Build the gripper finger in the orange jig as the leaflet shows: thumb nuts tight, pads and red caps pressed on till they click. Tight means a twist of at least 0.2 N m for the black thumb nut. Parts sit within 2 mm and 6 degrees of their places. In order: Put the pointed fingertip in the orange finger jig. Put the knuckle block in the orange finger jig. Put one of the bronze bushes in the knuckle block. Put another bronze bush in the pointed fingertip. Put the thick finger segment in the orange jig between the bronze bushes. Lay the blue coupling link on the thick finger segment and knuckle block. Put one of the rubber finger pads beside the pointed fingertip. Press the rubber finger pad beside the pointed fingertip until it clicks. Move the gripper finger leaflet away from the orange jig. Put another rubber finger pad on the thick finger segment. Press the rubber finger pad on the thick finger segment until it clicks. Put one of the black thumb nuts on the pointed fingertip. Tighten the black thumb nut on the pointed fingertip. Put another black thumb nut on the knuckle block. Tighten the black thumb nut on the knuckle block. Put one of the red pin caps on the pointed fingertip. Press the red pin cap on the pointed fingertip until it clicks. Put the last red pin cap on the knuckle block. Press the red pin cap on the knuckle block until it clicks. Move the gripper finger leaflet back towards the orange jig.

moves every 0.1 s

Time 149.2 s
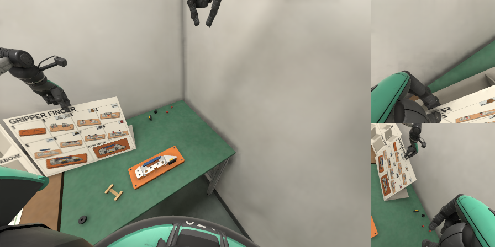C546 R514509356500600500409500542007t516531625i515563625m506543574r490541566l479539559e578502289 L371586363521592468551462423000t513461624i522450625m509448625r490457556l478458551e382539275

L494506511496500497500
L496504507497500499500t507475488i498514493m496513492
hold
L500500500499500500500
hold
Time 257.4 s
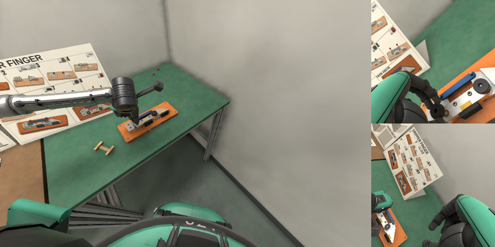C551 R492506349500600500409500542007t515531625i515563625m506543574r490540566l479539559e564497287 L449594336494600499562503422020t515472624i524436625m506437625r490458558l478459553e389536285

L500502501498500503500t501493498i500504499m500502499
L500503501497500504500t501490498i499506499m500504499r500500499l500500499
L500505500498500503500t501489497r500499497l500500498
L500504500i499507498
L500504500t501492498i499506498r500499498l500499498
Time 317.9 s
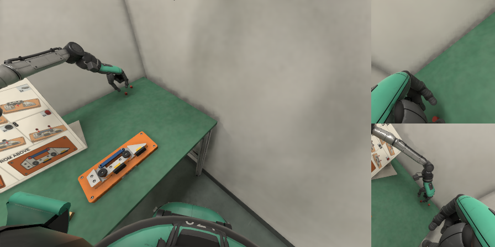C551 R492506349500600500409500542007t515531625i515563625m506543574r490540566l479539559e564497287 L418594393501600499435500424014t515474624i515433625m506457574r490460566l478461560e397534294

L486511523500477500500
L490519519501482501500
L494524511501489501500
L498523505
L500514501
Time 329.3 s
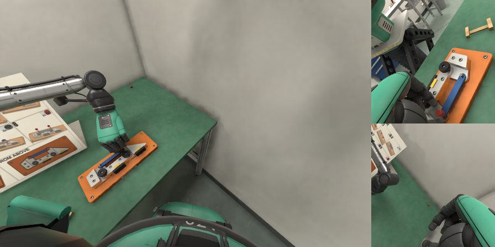C551 R492506349500600500409500542007t515531625i515563625m506543574r490540566l479539559e564497287 L440597307499600501471499596006t515469624i515437626m506458573r490460565l479461558e382534273

L501498500499500500500i501507499l500500501
Lt500496500
L501500500t500498499i500504499
L501503500t501492497i502510497m500500498r500500498l500500499
L500504500t500499500i500499500m500499500r499500500l501500500
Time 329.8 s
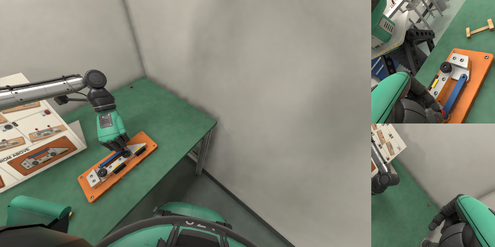C551 R492506349500600500409500542007t515531625i515563625m506543574r490540566l479539559e564497287 L441597307499600500471500596000t515462623i517448624m506457574r490460565l479461559e382534274

L500504500t501494498i501504498m500500499r500500499l500500499
L500503500t501487496i502510496m500500497r500500497l500499498
L500504500t501484494i502514494l501500497
L500506500t501485494i502515493m500500497r500500497l501499497
L500507500t502486495i503513494m500500497r500500497
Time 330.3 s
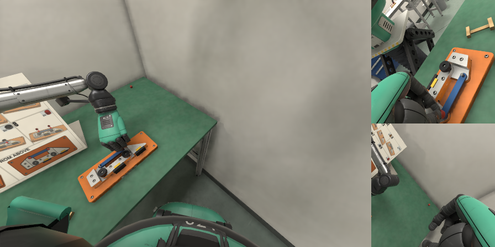C551 R492506349500600500409500542007t515531625i515563625m506543574r490540566l479539559e564497287 L441599307499600500471500596000t515459623i518449624m506456570r490460562l479461556e382534274

L500508500t501492497i501508496m500500497l500500498e501498502
L499509500t500497499i496502499m500500497r500499497l500500498
L499510500t500498499r500499499l500499499
hold
L500507500t501499500i500502499m500500501l500500501
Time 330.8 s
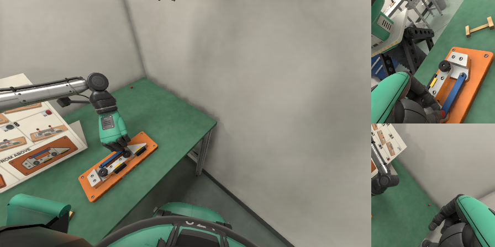C551 R492506349500600500409500542007t515531625i515563625m506543574r490540566l479539559e564497287 L441599308499600500471499596000t514459622i518448624m506456566r490459559l479459554e383534275

L500503500t501503501i499497500m500500502r500500502l500500502
L500499500t500508502i498491501m500500504r500502503
L501494500t500510502i498490502m500500504r500501506l500500502
L500490500t500511502m500499504
L500488499m500500502l500500502
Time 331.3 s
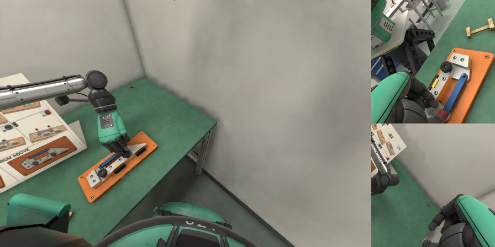C551 R492506349500600500409500542007t515531625i515563625m506543574r490540566l479539559e564497287 L441597307499600500471500596006t515468624i516438626m506456571r491460565l478460556e382534274

L500491499t500502500m500500502
Ll500500502
L500499500t500499500m500500502l501501502
hold
Ll500501501
L500500500
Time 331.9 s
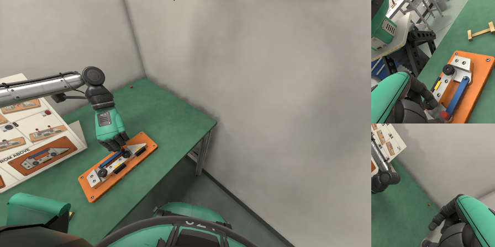C551 R492506349500600500409500542007t515531625i515563625m506543574r490540566l479539559e564497287 L441595307499600500471500596008t515469624i516437626m506456574r490460566l479461559e382533273

L499499505500496500500
L497499511500491500500t500501500i499499500
L495499518500485499500
L494500523500481499500
L492501530500475500500t500501500i500499500
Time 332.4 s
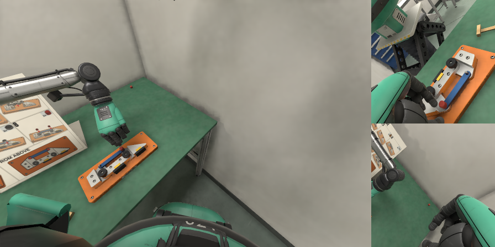C551 R492506349500600500409500542007t515531625i515563625m506543574r490540566l479539559e564497287 L439595314500600500454500589009t515470624i515437626m506456575r490460566l478461560e382533273

L491501535500471500500
L491499539500468500500t500501500i500498500
L491498541501467500500
L491498541501466501500t500501500
L491499540501466500500
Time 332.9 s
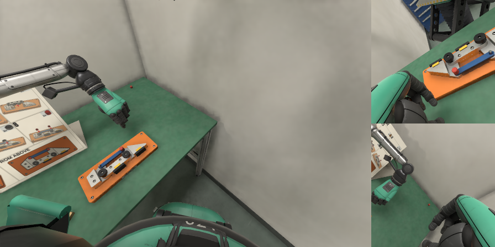C551 R492506349500600500409500542007t515531625i515563625m506543574r490540566l479539559e564497287 L435594333500600499414500551011t515471624i515435626m506456575r490460566l478461560e383534275

L492499541501466500500t501502500i500498500e502496505
L492500542501466500500e503497506
L491499542501466500500t500501500
L490500541501465500500t500501500
L490500541501465500500
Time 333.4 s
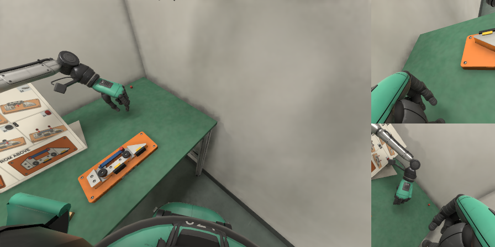C551 R492506349500600500409500542007t515531625i515563625m506543574r490540566l479539559e564497287 L430595354500600499400500494013t515473624i515433626m506456575r490460566l478461560e384533278

L491500541501466501500
L492500542501466501500
L492500543501466501500
L493500542501465500500e508496513
L492500540501465500500
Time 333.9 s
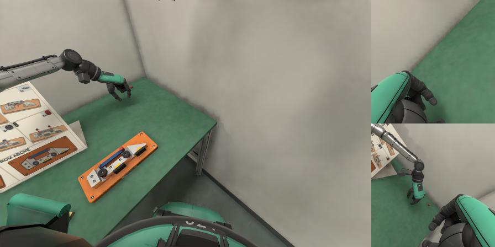C551 R492506349500600500409500542007t515531625i515563625m506543574r490540566l479539559e564497287 L426595373500600498417499444014t515474624i515433626m506456575r490460566l478461560e388533283

L492499540501466501500
L492499540501466501500
L492498541501466501500
L492498541501466501500
L492499541501466501500e527491527
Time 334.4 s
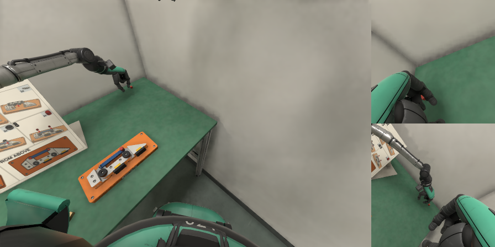C551 R492507350500600500409500542007t515531625i515563625m506543574r490540566l479539559e564497287 L422595393501600498463499407014t515474624i515433626m506456575r490460566l478461560e396532293

L492499541502466501500
L492500539501468501500
L493503535501471501500
L495511529501477502500
L496519522501482502500
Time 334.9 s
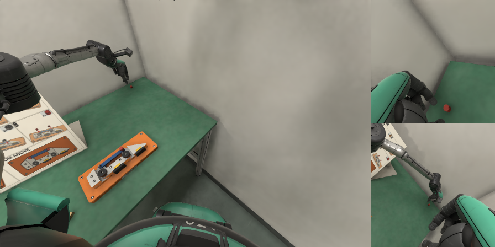C551 R492506349500600500409500542007t515531625i515563625m506543574r490540566l479539559e564497287 L418596413502600500519500402014t515474624i515433626m506456575r490460566l478461560e414532306

L498524513500489501500
L499523505
L500515501
hold
hold
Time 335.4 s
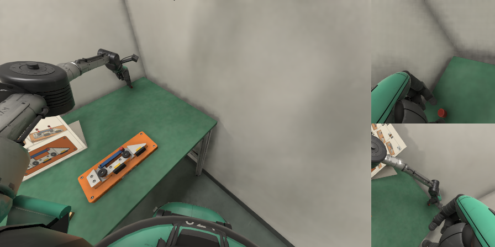C551 R492506349500600500409500542007t515531625i515563625m506543574r490540566l479539559e564497287 L417605417501600500529500404014t515474624i515433626m506456575r490460566l478461560e424539310

hold
hold
hold
hold
L500499501
hold
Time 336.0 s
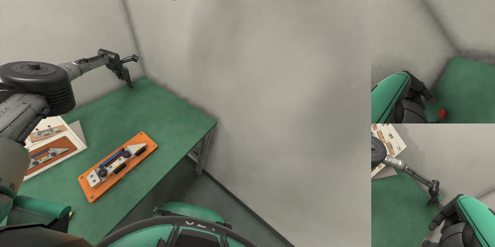C551 R492506349500600500409500542007t515531625i515563625m506543574r490540566l479539559e564497287 L417605417501600500529500404014t515474624i515433626m506456575r490460566l478461560e425539310

hold
hold
hold
L500503499
L500508499500499500500
L500510500
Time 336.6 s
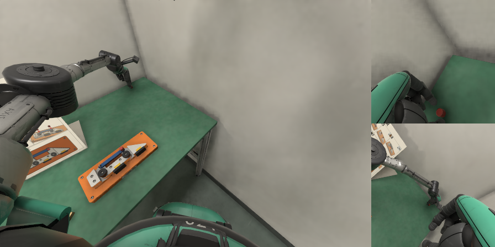C551 R492506349500600500409500542007t515531625i515563625m506543574r490540566l479539559e564497287 L417606417501600500529500404014t515474624i515433626m506456575r490460566l478461560e426540311

L500509500
hold
L500502500
Li500499500
Lt500497500i500504500
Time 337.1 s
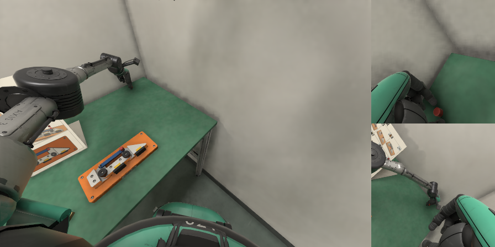C551 R492506349500600500409500542007t515531625i515563625m506543574r490540566l479539559e564497287 L417609417501600500530500404014t515474624i515433626m506456575r490460566l478461560e428542311

Lt500494500i500506500
Li500507500
Lt500495500i501506499
Lt500499500i501505499
Lt500494499i501508498m500500498r500500499l501500499
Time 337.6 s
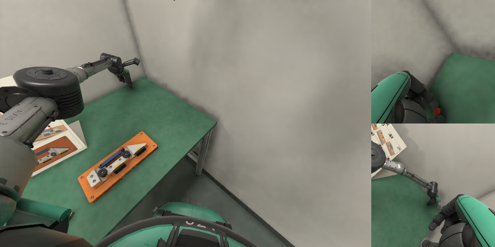C551 R492506349500600500409500542007t515531625i515563625m506543574r490540566l479539559e564497287 L417609417501600500530500404004t515468625i516440626m506456575r490460566l478461560e428542311

Lt500491497i501510497m500500497r500500497l501500497
Lm500500497
Lt501491497m500500497r500500497l501500497
Lm500500497r500500497l501500498
Lm500500497l500500498
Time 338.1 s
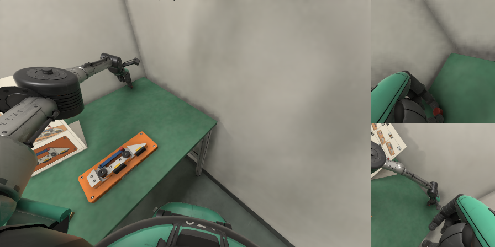C551 R492506349500600500409500542007t515531625i515563625m506543574r490540566l479539559e564497287 L417609417501600500530500404002t515466624i516442625m506456570r491460561l480461555e428542311

Lm500500497r500500497l500500498
L500499500
L500496500m500500497r499500497l500499498
L500492500
L500489500m500500497r500499498l500499498
L501488500
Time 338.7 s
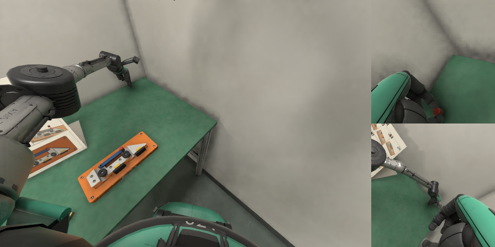C551 R492506349500600500409500542007t515531625i515563625m506543574r490540566l479539559e564497287 L417606417501600500530500405002t515466624i516442625m507456565r490460558l479460552e426541311

L501488500m500499497r500498499l500499499
L500489500
L500493500
L500497500r499499499
hold
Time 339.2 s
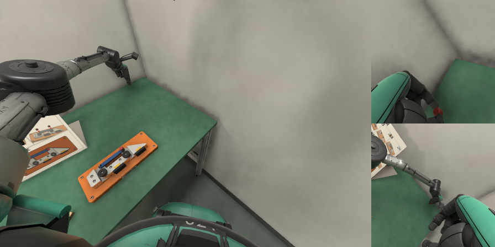C551 R492506349500600500409500542007t515531625i515563625m506543574r490540566l479539559e564497287 L417602417501600500530500404003t515466624i516442625m507455563r490458556l478459551e425538311

hold
hold
L500489498500501500500
L500479494500502500500
L500478482500507500500e460473483
L501487470500512500500
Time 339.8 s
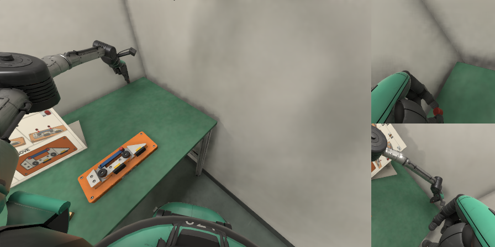C551 R492506349500600500409500542007t515531625i515563625m506543574r490540566l479539559e564497287 L417597416501600500528500404003t515466624i516442625m507455563r490458556l478459551e417532307

L501495458500517500500
L503497449500521499500
L505499442499524499500
L506499440499525499500
L506499443499525500500
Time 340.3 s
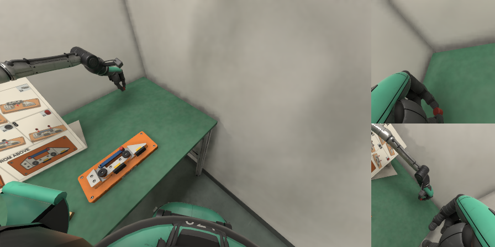C551 R492506349500600500409500542007t515531625i515563625m506543574r490540566l479539559e564497287 L419595389500600500490500400003t515466624i516442625m507455563r490458556l478459551e391528287

L505498448499522499500
L504498458499518499500
L503499469499514499500
L502500475499512500500
L501500476499511500500
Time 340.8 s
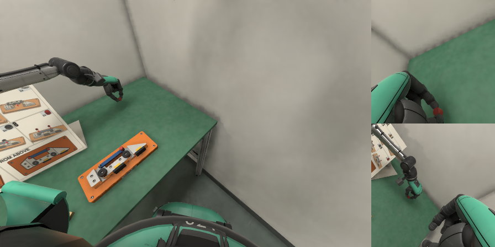C551 R492506349500600500409500542007t515531625i515563625m506543574r490540566l479539559e564497287 L421594371500600500464500407003t515466624i516442625m507455563r490458556l478459551e381531271

L501500470500512500500
L502499461500516499500
L503500453499519499500
L503500450499521500500
L503500455499520500500e495509466
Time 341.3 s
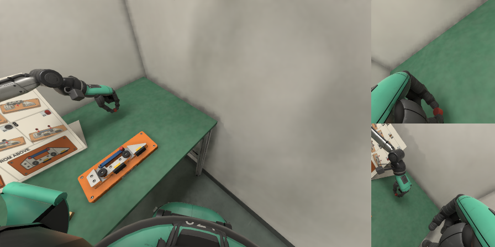C551 R492506349500600500409500542007t515531625i515563625m506543574r490540566l479539559e564497287 L422594350500600500438500422003t515466624i516442625m507455563r490458556l478459551e376534255

L503500463499517500500e497509472
L503500472499513499500e498507479
L503500478499510499500e499505484
L502501474499510500500
L503500466499514500500
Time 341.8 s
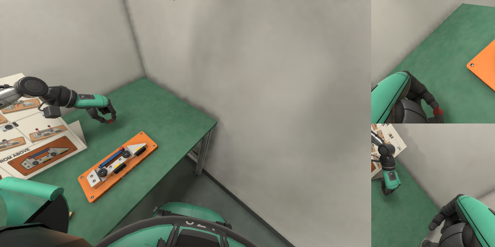C551 R492506349500600500409500542007t515531625i515563625m506543574r490540566l479539559e564497287 L423595335500600500421500438003t515466624i516442625m507455563r490458556l478459551e375538244

L503498457500518500500
L504499449500522500500
L505499444499524500500e505509463
L505499443499525500500e507509464
L505500446499524500500e508507466
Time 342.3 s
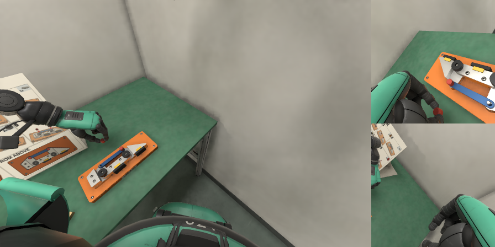C551 R492506349500600500409500542007t515531625i515563625m506543574r490540566l479539559e564497287 L425594313500600500406500467003t515466624i516442625m507455563r490458556l478459551e377542226

L504501450499522500500e509504470
L503504461499517500500e508503477
L502510474499511500500
L501512486498506500500
hold
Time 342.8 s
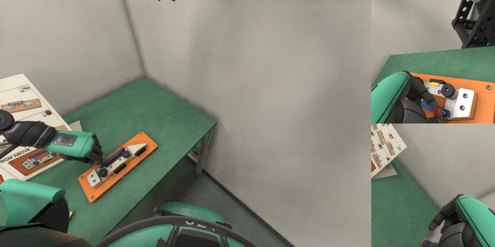C551 R492506349500600500409500542007t515531625i515563625m506543574r490540566l479539559e564497287 L427597293500600501400500496003t515466624i516442625m507455563r490458556l478459551e381543216

hold
hold
hold
L501502499
L501505499
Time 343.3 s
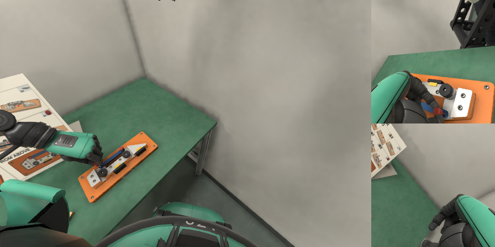C551 R492506349500600500409500542007t515531625i515563625m506543574r490540566l479539559e564497287 L427598293500600499400500497003t515466624i516442625m507455563r490458556l478459551e380543216

L501505499
L501504500
L501504500
L500505500t502492498r500499500
hold
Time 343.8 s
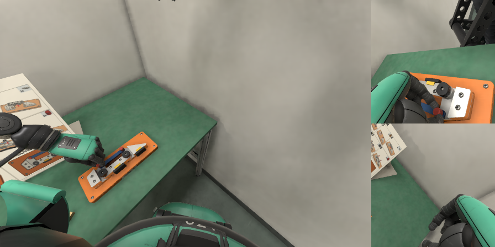C551 R492506349500600500409500542007t515531625i515563625m506543574r490540566l479539559e564497287 L427601292500600499400500497003t515466624i516442625m507455563r490458556l478459551e380543216

hold
hold
Lt501496499i501504499
Lt499500500i500500501
Lt500501500i500499500
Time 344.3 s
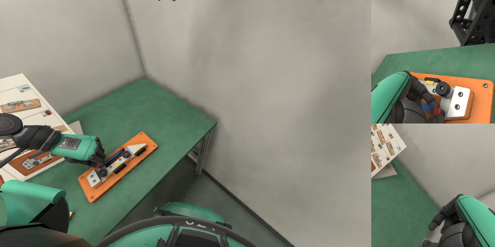C551 R492506349500600500409500542007t515531625i515563625m506543574r490540566l479539559e564497287 L427601292500600499400500497004t516467624i516441626m507455562r490457556l478459551e380543216

Lt500502500i500499500
Lt500502500i499498499
Lt500502500i499497500
hold
Li500497500m500501505r500502503l500501502
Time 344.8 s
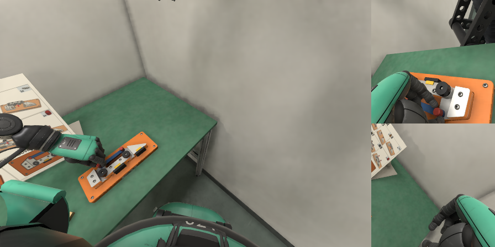C551 R492506349500600500409500542007t515531625i515563625m506543574r490540566l479539559e564497287 L427601292500600499400500497008t516470624i515438626m507455562r490457556l478459551e380543216

L500498500m500501504r500503504l501502505
L500495500m500501507r500502506l500501504
L500493500
L500492499m499499504l500500502
L500493499t499495500i500505500m499500505r500500504l501501504
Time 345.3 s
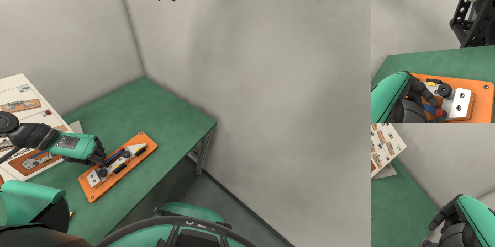C551 R492506349500600500409500542007t515531625i515563625m506543574r490540566l479539559e564497287 L427599292500600499400500497009t516470624i515436625m507456570r490460562l478460556e380543216

hold
L499498500i500505500
L499498500t500496500i500505500
L499499500t501497499i501504499
L500502500t501488496i502513495m500500498r500500498l500499498
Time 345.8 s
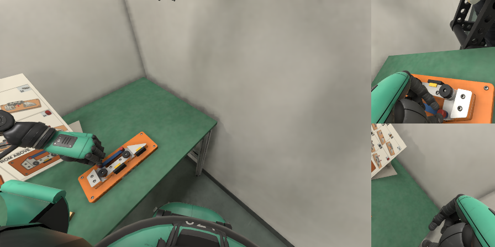C551 R492506349500600500409500542007t515531625i515563625m506543574r490540566l479539559e564497287 L427598292500600499400500497000t515464624i516444626m506456574r490460566l479461560e380543215

L500504500t500499500i500502500m501500500r501500500l501500500
L500504500t500493498i501508498m500500499r500500499l500500499
L500503500t502485494i503515493m500500497r500500497l500500498
L499504500t501488496i502512495l501500497
L499506500t500497499i500503498m500500497r500500497l501499497
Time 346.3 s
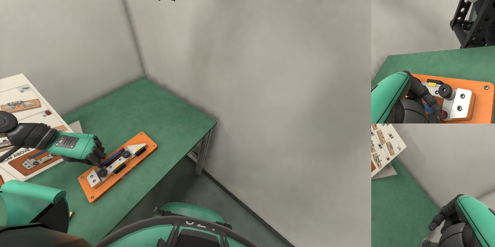C551 R492506350500600500409500542007t515531625i515563625m506543574r490540566l479539559e564497287 L427599292500600499400500497000t515459623i518449624m506456572r490460563l478461557e380542216

L499507499t500498499i499502499m500500497r500500497l501499498
L498507500m500500497l500500498
L498509500500500500500m500500497r500499498l500499498e501503499
Ll500499499e501504499
L498509500m501500500r500499500
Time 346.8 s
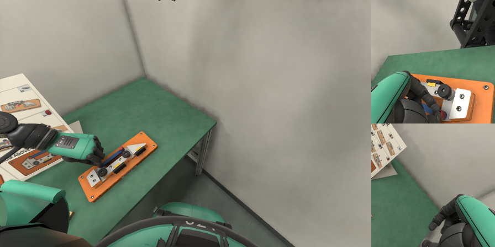C551 R492506350500600500409500542007t515531625i515563625m506543574r490540566l479539559e564497287 L427599292500600500400500497000t514460623i517449624m506456567r490459559l479459554e380543216

L498507500t501499500i500501500m500500501r500500501l500500501
L498503500t501503501i499496501m500500502r500500502l501501502
L498498500t501508502i499490502m499499504l501502503
L499494501t500509502i498489502r500500502l500501502
L501490500t500507501i499490501m500500502r500500502l500500502
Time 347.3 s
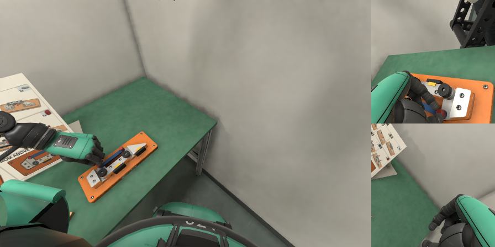C551 R492506349500600500409500542007t515531625i515563625m506543574r490540566l479539559e564497287 L427598292500600499400500497003t515466624i516441625m506455571r490459562l479461556e381543215

L501488499m500500502l500500502
L501491499i500498500r500500502
L501495500r500500502l500500502
Lm500501501
Lr500500502l500500501
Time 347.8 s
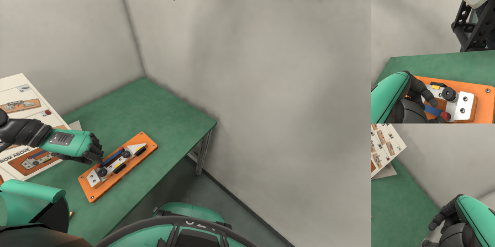C551 R492506349500600500409500542007t515531625i515563625m506543574r490540566l479539559e564497287 L427595292500600499400500497008t515469624i516437626m506455573r490459565l479461559e381543215

Lm500501501
hold
R500495499e499496499 L499496500e498486500
R500488499e498489497 L499490500501500500500e495468502
R500480498e497480495 L500482500e494455503
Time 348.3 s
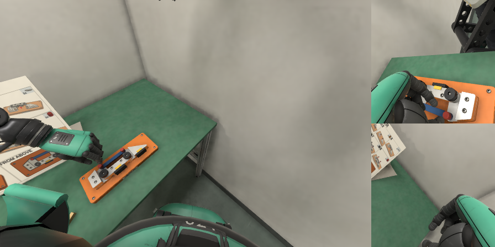C551 R492506350500600500409500542007t515531625i515563625m506543574r490540566l479539559e564498287 L427595293500600500400500497008t515470624i516437626m506456574r490459566l479461559e380540216

R500476498501500500500e495475493 L500476499e494450504
R500472498e490474493 L500471499e495455503
R500475499e491478494 L500475500e497465503
R500479501e493480496 L500480501e497472502
R500482501e495480497 L500482500e497472503
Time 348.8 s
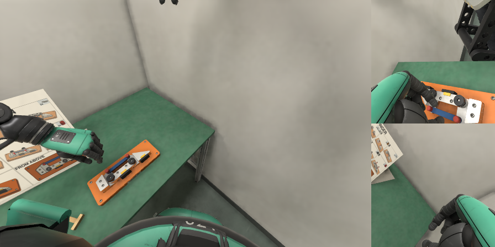C549 R493505353500600500409500542007t515531625i515563625m506543574r490540566l479539559e561497288 L428593297500600500400500497008t515470624i516437626m506456574r490459566l479461559e378531222

R500481501e495479497 L500481500e497471503
R500480500e495479496 L500480500e497470503
R500481500e496480497 L500480500e498472503
R500481500e496480497 L500480500e498473502
R500481501e495480497 L500480500e498473502
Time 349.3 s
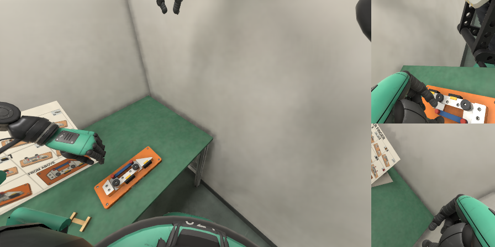C547 R493506356500600501409500542007t515531625i515563625m506543574r490540566l479539559e559497289 L428594300500600500400500497008t515470624i516437626m506456574r490459566l479461559e378527226

R500481501e495480497 L500481500e498474503
R501481501e496480498 L500481500e499473503
R501481500e497480498 L500481500e499473503
R501483500499500500500e497481499 L501482499e499473503
R500486500e501482500 L501485500e499472505
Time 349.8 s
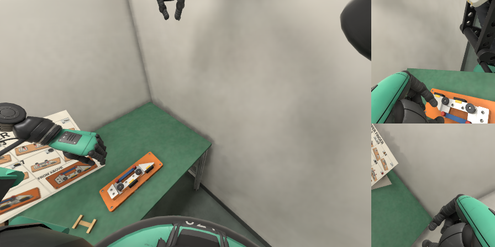C546 R494507359500600500409500542007t515531625i515563625m506543574r490540566l479539559e557499290 L429596302500600500400500497008t515470624i516437626m506456574r490459566l479461559e378525230

R500491501e503486501 L500490500e499475506
L500497500499500500500e499486504
Le500497502
hold
hold
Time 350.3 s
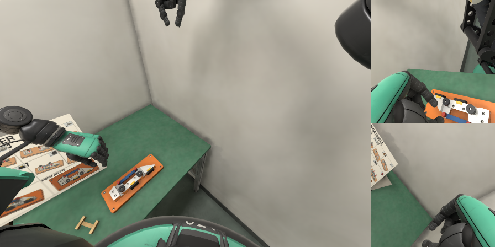C546 R494509360500600500409500542007t515531625i515563625m506543574r490540566l479539559e558499290 L429598303500600499400500497008t515470624i516437626m506456574r490459566l479461559e377522232

hold
R500499499
B499499509
B496498526
B494497545
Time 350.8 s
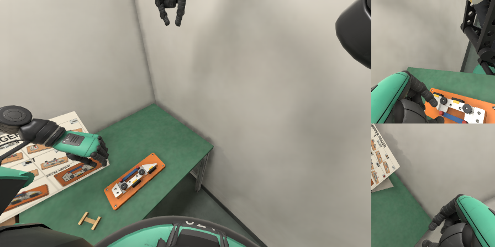C546 R494510360500600499409500542007t515531625i515563625m506543574r490540566l479539559e559499289 L429598302500600499400500497008t515470624i516437626m506456574r490459566l479461559e377522234

B492496557
B491495563
B490495562
B492496553
B495498536
